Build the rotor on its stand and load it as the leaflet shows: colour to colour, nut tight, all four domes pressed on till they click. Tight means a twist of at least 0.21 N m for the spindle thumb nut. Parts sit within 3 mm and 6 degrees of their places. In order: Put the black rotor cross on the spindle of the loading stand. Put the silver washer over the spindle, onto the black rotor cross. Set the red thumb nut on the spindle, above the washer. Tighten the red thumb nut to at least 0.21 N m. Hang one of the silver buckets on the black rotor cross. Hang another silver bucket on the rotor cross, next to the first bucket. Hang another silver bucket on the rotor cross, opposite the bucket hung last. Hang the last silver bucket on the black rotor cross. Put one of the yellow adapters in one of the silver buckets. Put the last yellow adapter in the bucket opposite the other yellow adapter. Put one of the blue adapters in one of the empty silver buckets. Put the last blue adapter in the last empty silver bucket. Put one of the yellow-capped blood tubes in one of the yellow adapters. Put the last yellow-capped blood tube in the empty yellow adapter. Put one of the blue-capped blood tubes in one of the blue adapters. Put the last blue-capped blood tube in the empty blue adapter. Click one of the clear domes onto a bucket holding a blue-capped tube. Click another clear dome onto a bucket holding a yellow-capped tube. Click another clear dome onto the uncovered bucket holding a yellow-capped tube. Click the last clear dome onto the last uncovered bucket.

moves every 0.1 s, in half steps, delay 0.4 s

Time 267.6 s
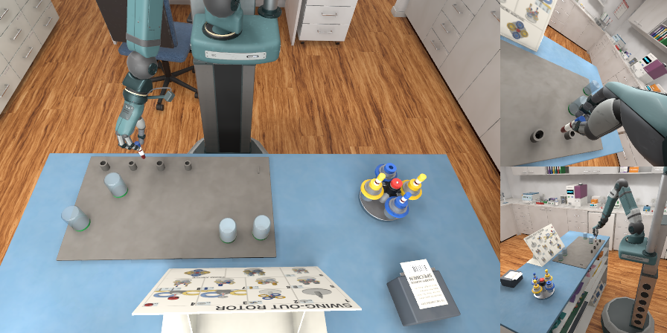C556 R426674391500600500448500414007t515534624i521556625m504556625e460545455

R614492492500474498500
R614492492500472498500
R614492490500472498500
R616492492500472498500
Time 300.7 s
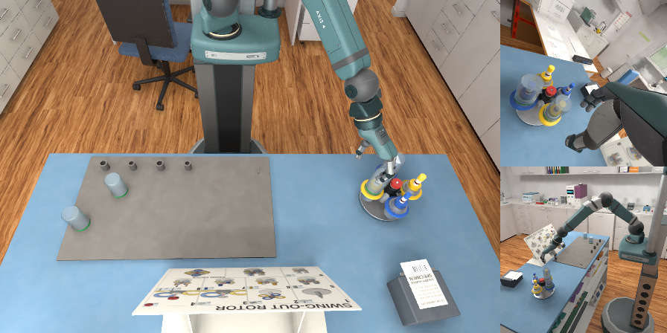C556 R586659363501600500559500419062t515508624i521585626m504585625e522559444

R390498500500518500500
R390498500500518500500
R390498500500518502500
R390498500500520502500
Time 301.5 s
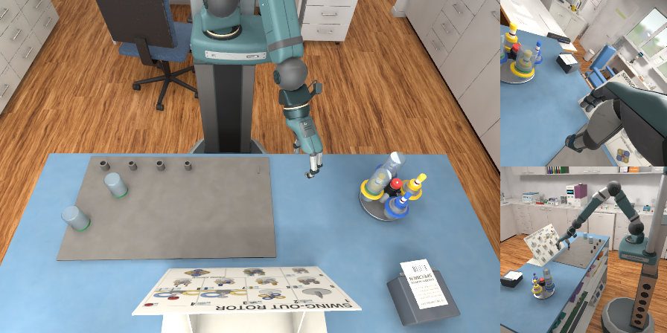C556 R540658365501600499537499407062t515508624i521585626m504585625e502545451

R388498502500522502500
R388500502500522502500
R386498502500524502500
R386498500500524500500
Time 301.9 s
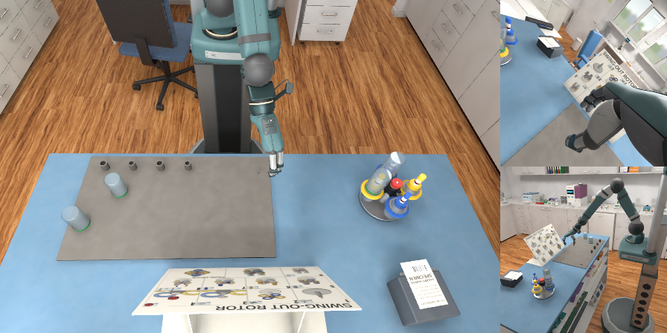C556 R517658366501600499521498402062t515508624i521585626m504585625e493542454

R386498502498524500500
R386498502498524502500
R386498502500524502500
R386498502500524502500
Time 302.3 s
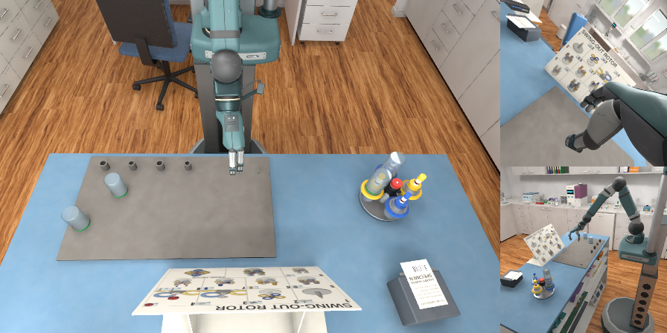C556 R494657367501600499504499400062t515508624i521585626m504585625e486540456

R386498502500524502500
R386498502500522502500
R386500502500522502500
R386500502498522502500
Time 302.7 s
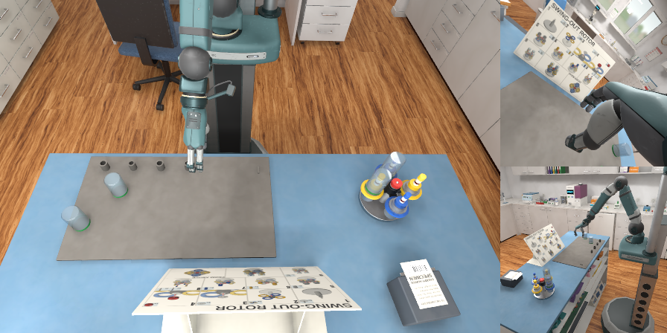C556 R471657367500600498486498401062t515508624i521585626m504585625e479540457

R386500504498522502500
R388500504500522502500
R388510504500520502500
R392524504500518502500
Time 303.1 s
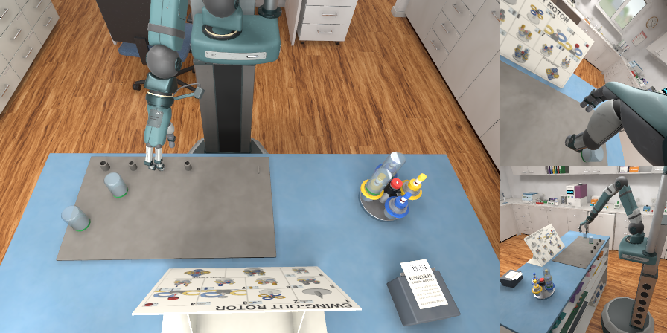C556 R447657368500600498469498405062t515508624i521585626m504585625e472541456

R402544505498516502500
R416564504498514502500
R438584504498510500500
R460594502500506500500
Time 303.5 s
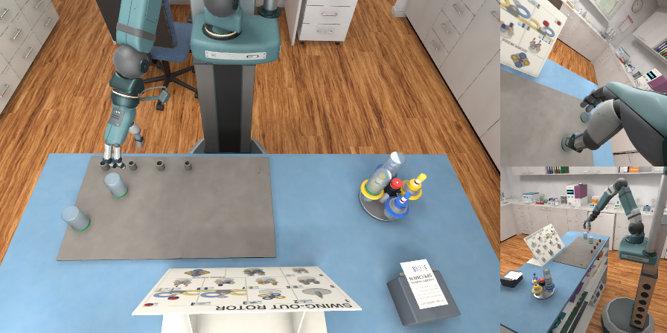C556 R424657369499600498454497411062t515508624i521585626m504585625e463544454

R480582502
R492560503
R500532502
R500510502498500500500
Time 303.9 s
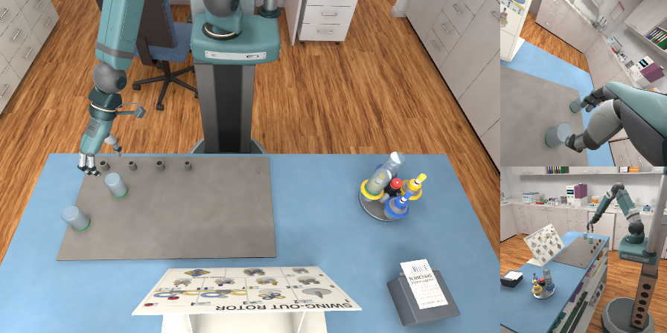C556 R407671369499600497445497417062t515508624i521585626m504585625e453553446

R500502500
R500500500
R500502500
R500516500
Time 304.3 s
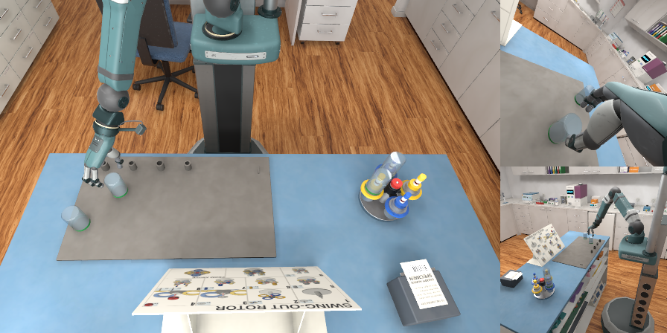C556 R404684370498600498444497417062t515508624i521585626m504585625e447561440

R500530500
R500536500
R500530500
R500518500
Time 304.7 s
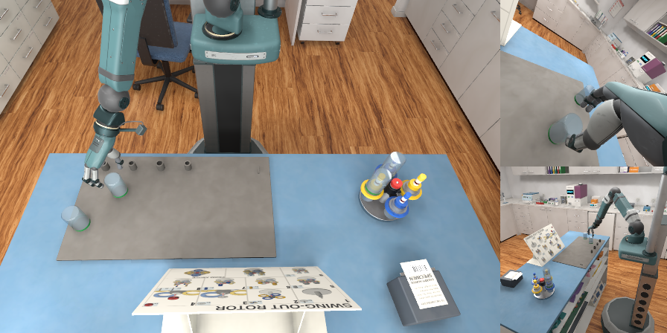C556 R404684370498600497444496417062t515508624i521585626m504585625e447562440

hold
hold
hold
Rt500513501i500489500m500488500
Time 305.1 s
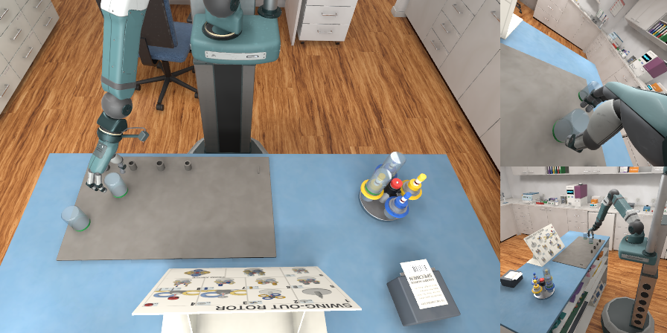C556 R404691370498600497444497417062t515508624i521585626m504585625e445566437

hold
Rt500511500i500489500m500489500
Rt501503499i500499499m500501499
Rt501512497i500496498m500499498
Rt502521495i499490498m500496498
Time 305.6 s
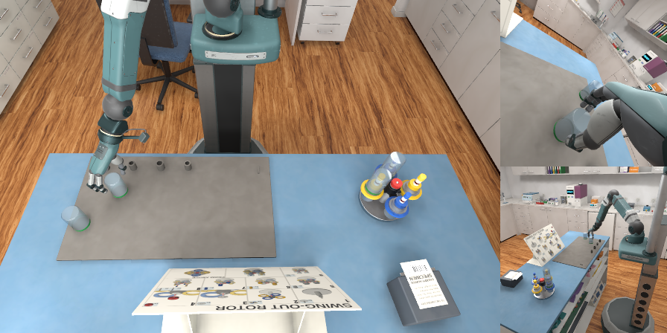C556 R404692370498600497444497417056t515511624i521582626m504582626e445566437

Rt501519496i499489498m500494498
R500498500t501520495i499485497m501490498
R500488500t501520496m501489498
R500474500
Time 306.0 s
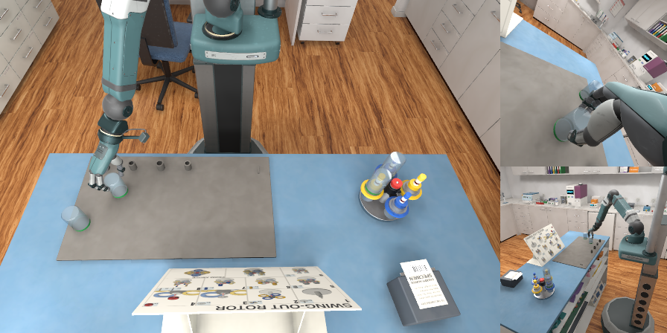C556 R404692370498600497444497417044t515518624i521576625m504577625e445566437

R500464502m500491498
R500458500
R500466500
hold
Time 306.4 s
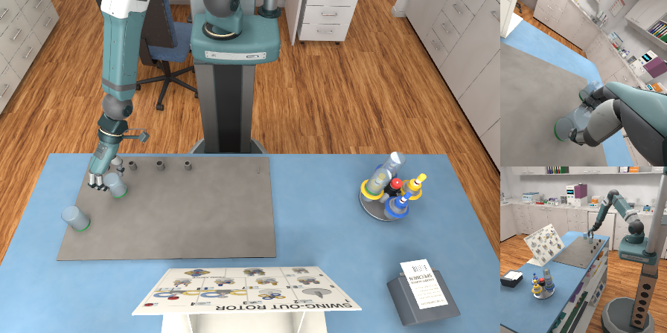C556 R404691369498600497444496417042t515519624i521575625m504576625e445566437

hold
hold
hold
R502468500t500522495i500487498
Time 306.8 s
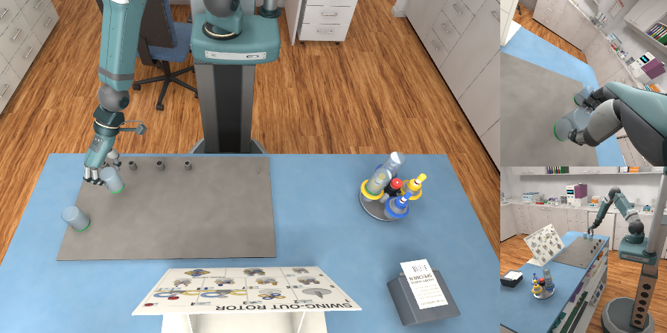C556 R404683370498600497444496417042t515519624i521575625m504576625e448561441

R508434499500498500500
R522412502500496500500
R540408500500494500500
R562418498500490500500
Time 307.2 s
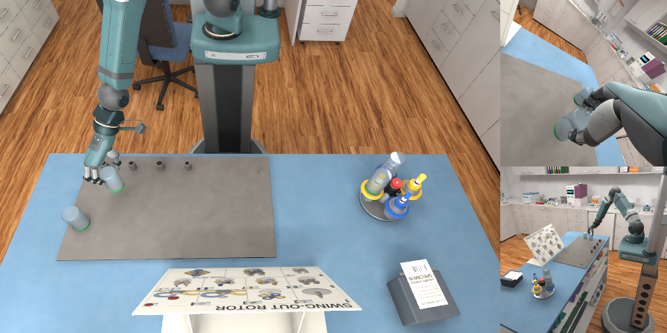C556 R404682370498600497444497417042t515519624i521575625m504576625e448561441

R582436497502484500500
R598456497502482500500
R606474496500480500500
R610486496500478500500
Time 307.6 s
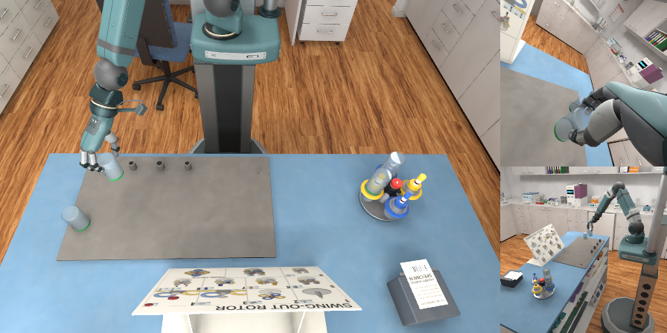C556 R410664370498600496447496415042t514519624i522575625m504576625e455551449

R614494496500478500500
R616496496500478498500
R616496496502476498500
R616496496502476500500
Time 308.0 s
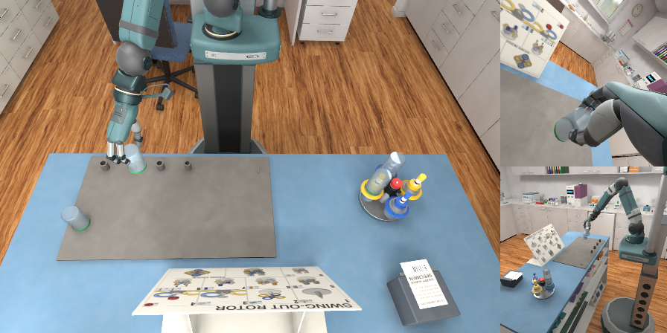C556 R431655369497600496460496409042t514519624i522575625m504576625e466543456

R616496496500476500500
R616496496500476498500
R616496496500476498500
R618496495500474500500
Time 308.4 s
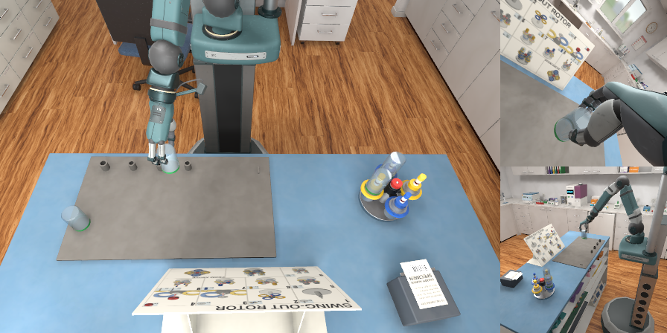C556 R455654368498600497476496403042t514519624i522575625m504576625e474540458

R618496495500474500500
R618496497500474500500
R618496497500476498500
R618496497500476498500
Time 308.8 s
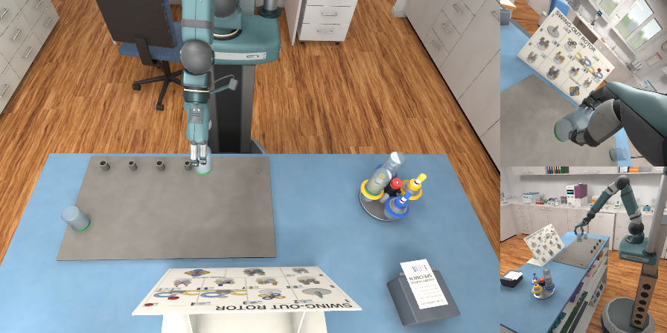C556 R478653368499600496494496400042t514519624i522574625m504576625e481539460

R616496498500476500500t502522495m501491498
R618496497498476500500
R618496497498476498500
R616496500500476500500
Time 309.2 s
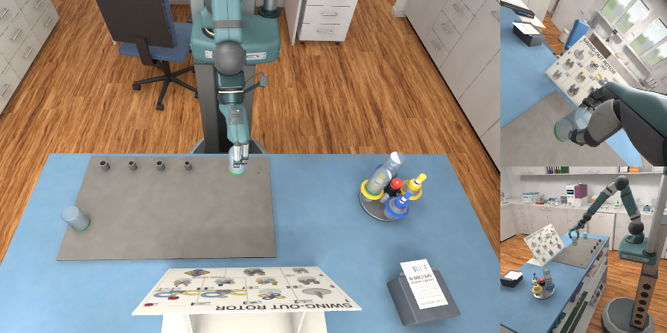C556 R502652367499600496513496401042t514519624i522574625m504576625e487539460

R616496500500478500500
R616498500500480498500
R616496500500480498500
R616496500500480500500
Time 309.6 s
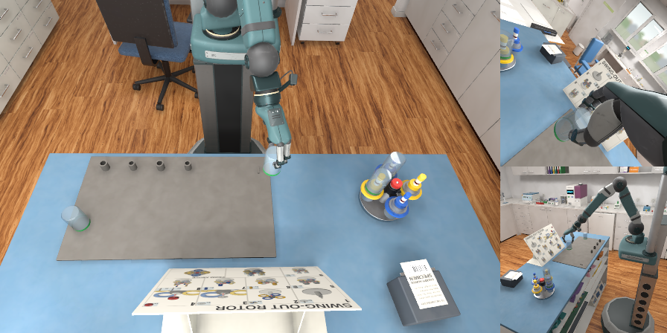C556 R526651366500600495530496405042t514519624i522575625m504576625e494540457

R614496500500480500500
R614496500498482498500
R614496500498482498500
R614496500500482498500
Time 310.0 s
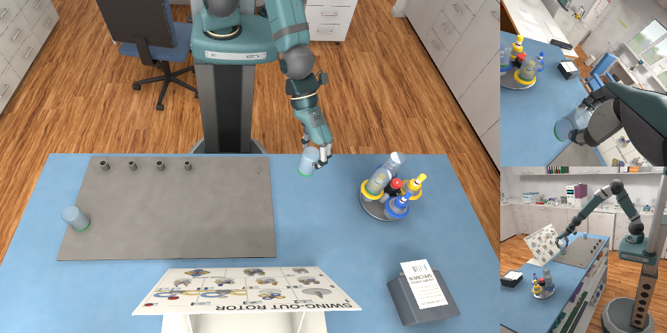C556 R550650365500600496545496411042t514519624i522574625m504576625e502543454

R614496500500484498500t503522495i498487497
R612496500500484498500
R612496500498486498500
R612496500498486498500
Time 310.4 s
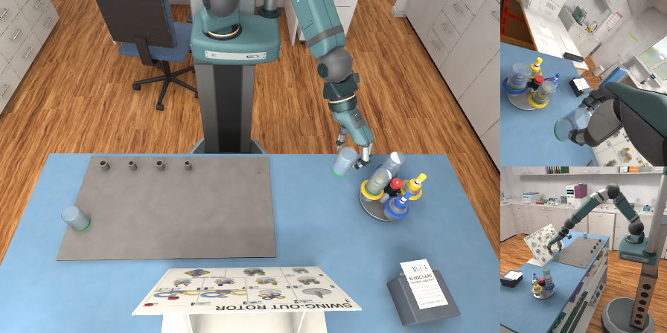C556 R574649364500600496557496418042t514519624i522574625m504576625e512549450

R610496500500486500500
R608496500500488500500
R604498499498488498500
R596504499498490498500
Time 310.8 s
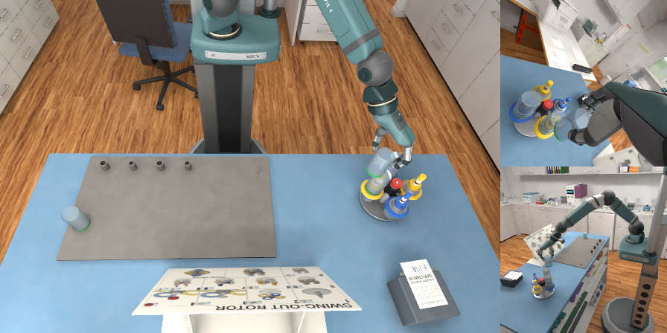C556 R598648364501600495566496425042t516519624i521575625m504575625e523557447

R584510498498492498500
R560524501498494498500
R536540501
R516552501
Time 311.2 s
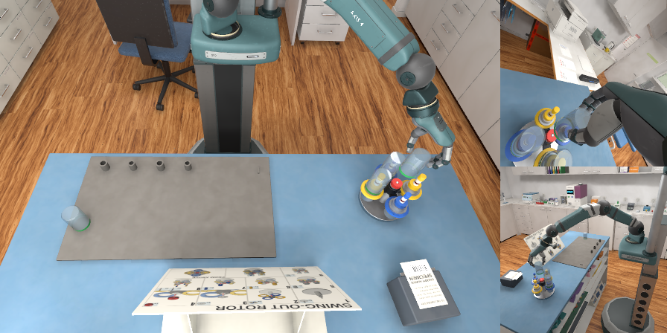C556 R621648363501600495573496432042t516519624i521574625m504575625e535571443

R504558500500500498500
R500558500
R500550500
R498528500t500522495i500487498
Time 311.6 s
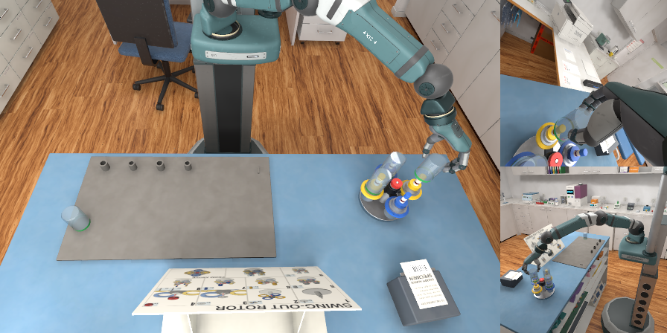C556 R632655363502600495576496435041t516519624i521574625m504575625e543586440

R498508500
hold
hold
R500502502
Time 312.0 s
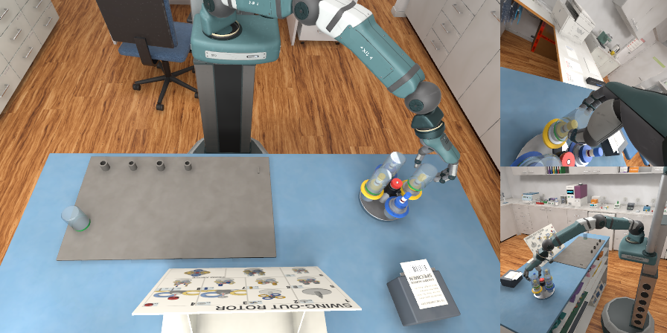C556 R633666363502600495575495435041t516519624i521574625m504575625e544592439

R500506502
R500510502
R500514500
R500510500
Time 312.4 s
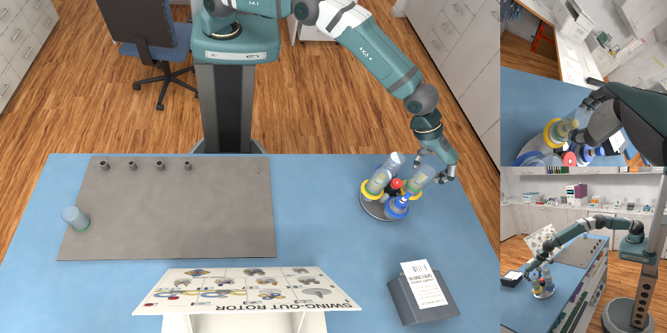C556 R632666363502600495575495435041t515519624i521574625m504576625e544592439

hold
hold
R498510500
R498520500
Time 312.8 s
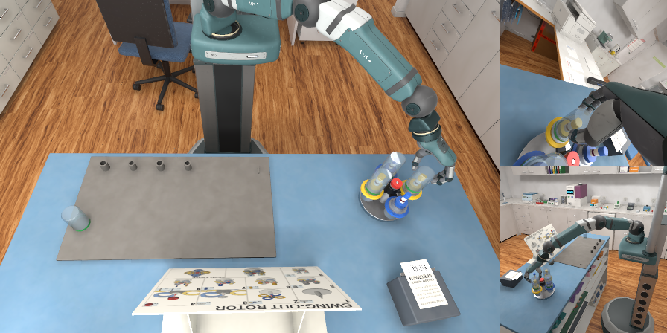C556 R633669363502600495575495435041t515519624i521574625m504576625e544593439

R498520500
R500510500
R500498500
R500488500
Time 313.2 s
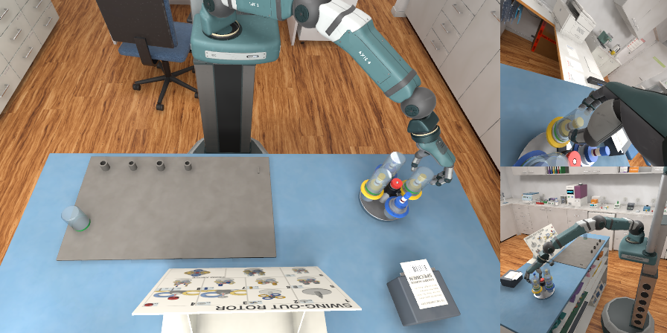C556 R633671363502600495575495435041t515519624i521574625m504576625e545593439

R500488500
hold
hold
hold
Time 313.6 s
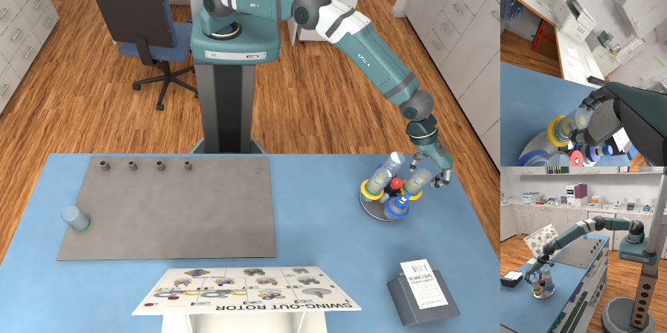C556 R633672363502600495575495435041t514519624i522574625m504576625e545594439

R500500500t503522495
R500502498
hold
hold
hold
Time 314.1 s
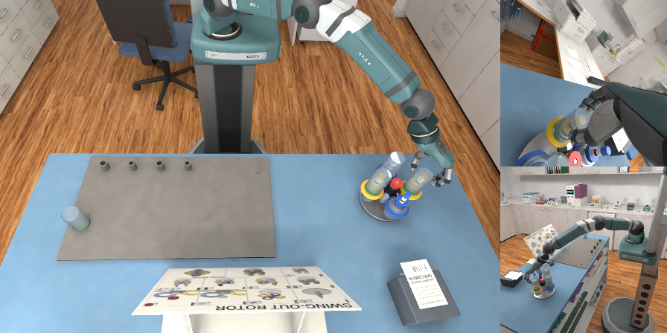C556 R633670363502600495575495435041t514519624i522574625m504576625e545594439

hold
Rt501514497i499492498m500494498
Rt500503500i500498500m500499500
Rt500499500i500502500m500502500
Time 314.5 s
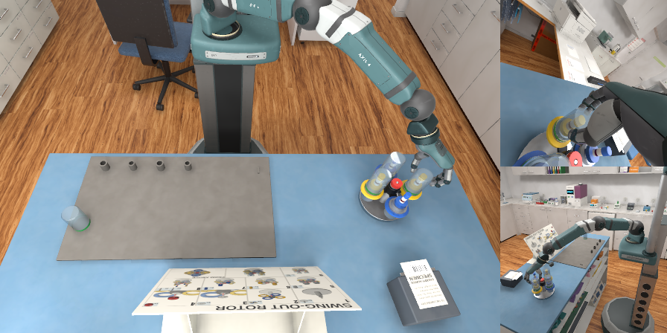C556 R633671363502600495575495435042t515519624i522574625m504576625e545594439

Rt500497500i500504500m500504500
Rt500494500i500507500m500506500
Rt500490500i500509500m500508500
Rt500493500i500506500m500505500
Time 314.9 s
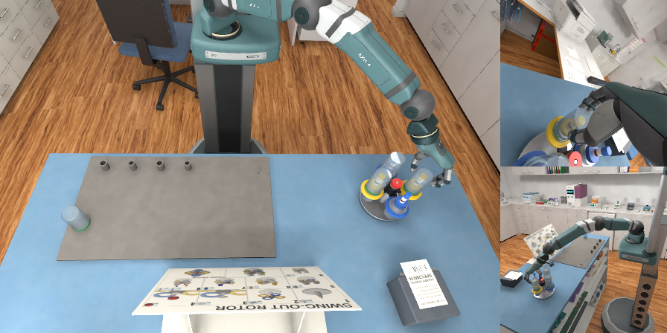C556 R633671363502600495575495435044t515517624i522575625m504576625e545594439

Rt500497500
hold
hold
R498490500
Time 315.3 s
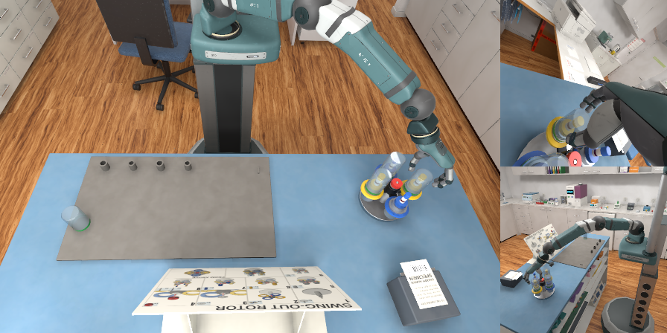C556 R633671363502600495575495435059t515510624i522584626m504584625e545594439

R496462500
R488432499
R470412499500502500500
R447410497500506500500
R423430493502510500500
R403456491502512502500
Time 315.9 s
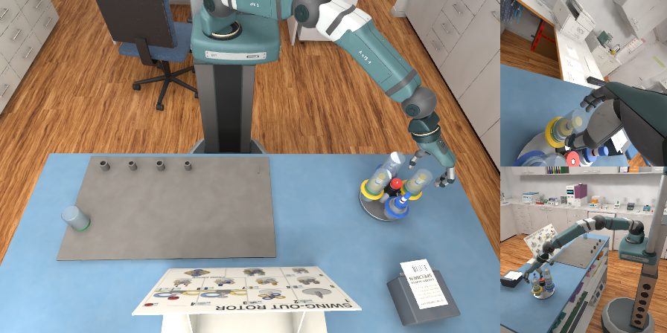C556 R632667363502600495575495435062t515508624i522585625m504585625e544592439

R392482488500512502500
R388502488500514502500
R386512488502516500500
R386516488502516502500
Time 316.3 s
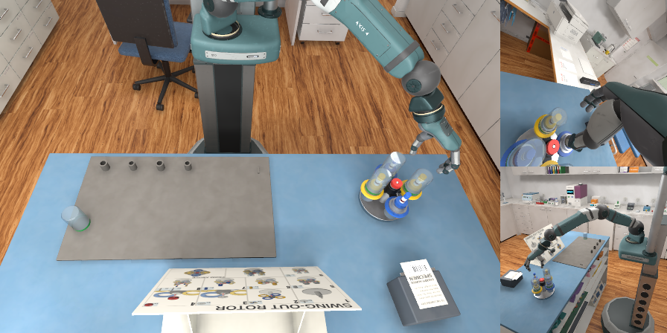C556 R622650362503600495572495431062t515508624i522585625m504585625e537575442

R386516488500516502500
R386516486500516502500
R386516486500518502500
R386516486502518500500
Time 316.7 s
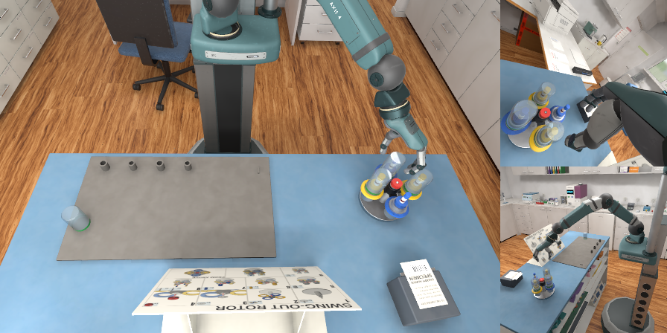C556 R598649360502600495565495424062t515508624i522585625m504585625e525561444

R386516488502518500500
R386516488500518502500
R384516486500520502500
R384516486502520500500
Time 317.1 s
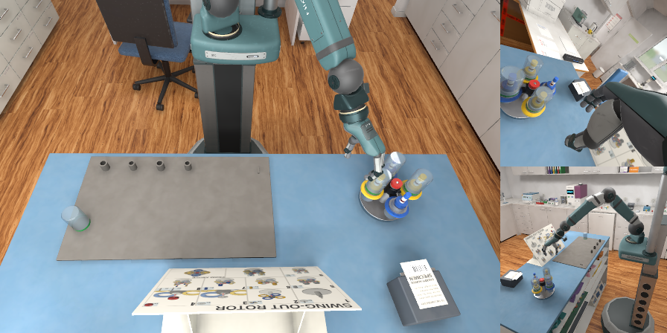C556 R574652358501600495555495417062t515508624i522585625m504585625e515554446

R384514486500520500500
R384516486500520500500
R384516488502522500500
R384516488502522500500
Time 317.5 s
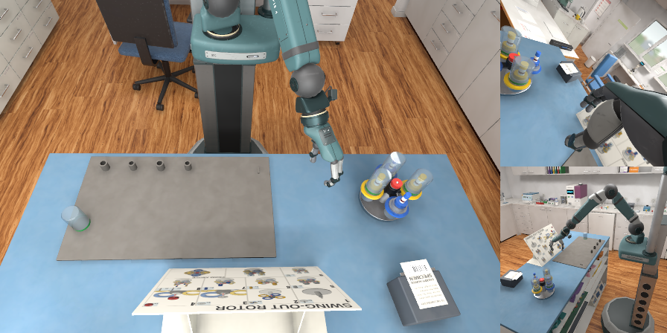C556 R550656356501600495542495410062t515508624i522585625m504585625e506550446

R384516488500522502500
R384514486500522502500
R382516489500522500500
R382516489500522500500
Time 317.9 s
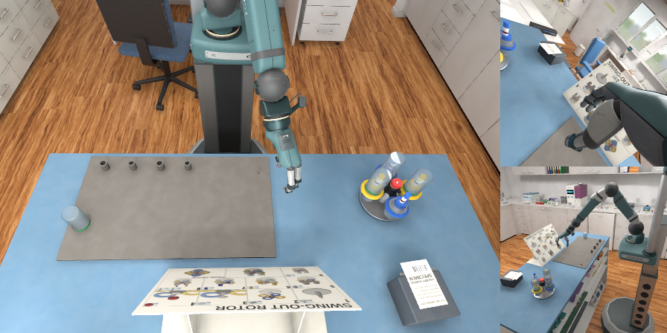C556 R526659354500600496527496404062t515508624i522585625m504585625e497548445

R382516489500522500500
R382516489500522500500
R384516488500522500500
R384516488500522500500
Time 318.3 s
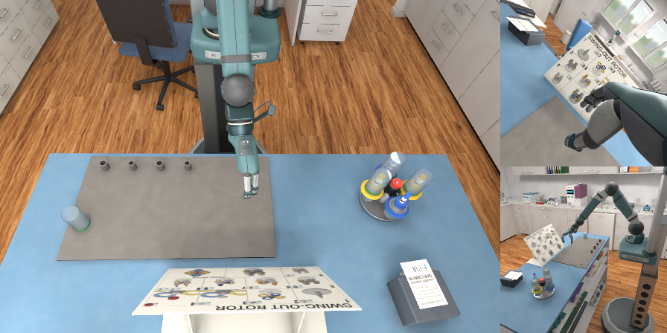C556 R502663352500600496511496401062t515508624i522585625m504585625e489548443

R383516491500522500500
R383516491500520500500
R383516491500520502500
R383516491500520500500
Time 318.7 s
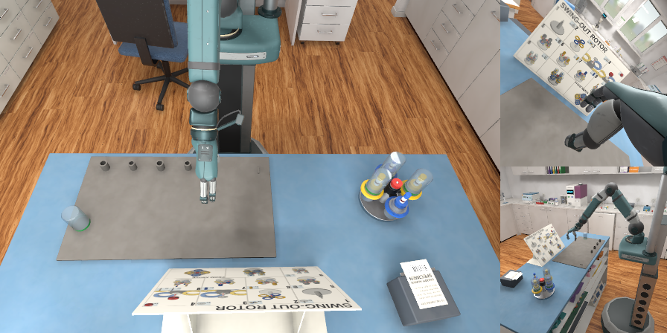C556 R478666349499600496494496400062t515508624i522585625m504585625e480550440

R385516490500520500500
R385514490498520500500
R385514490498518500500
R385516490500518502500
